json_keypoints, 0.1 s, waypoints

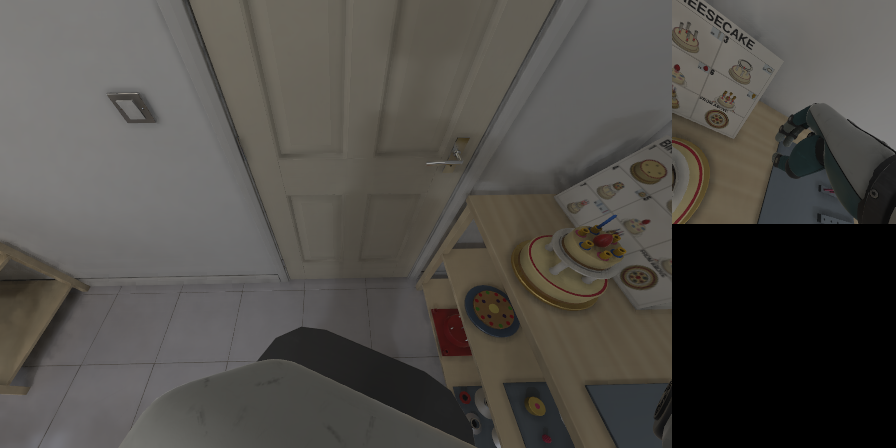R 494 -625 274, 2 2 -100, 29 -96 -2, 16, tips 15 31 124, 23 62 126, 6 62 125, -10 41 66, -22 39 60. Base. Camera 60 21 696, 55 22 -80, 37 -93 0
{"arm": {"points": [491.8, -627.7, 393.7, 488.7, -607.8, 274.0, 499.3, -642.3, 273.5], "thumb": [15.2, 31.0, 124.1], "index": [23.2, 62.3, 125.5], "middle": [6.0, 62.0, 125.0], "ring": [-9.8, 40.5, 66.0], "little": [-21.5, 38.7, 59.6]}, "base": [0.0, 0.0, 0.000]}

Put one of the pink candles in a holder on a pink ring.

{"arm": {"points": [490.4, -628.5, 393.4, 488.3, -607.7, 273.7, 499.3, -643.0, 273.1], "thumb": [15.2, 31.0, 124.0], "index": [23.1, 62.4, 125.5], "ring": [-9.9, 40.6, 65.5], "little": [-21.1, 38.7, 58.7]}, "base": [11.8, 4.6, -0.167]}
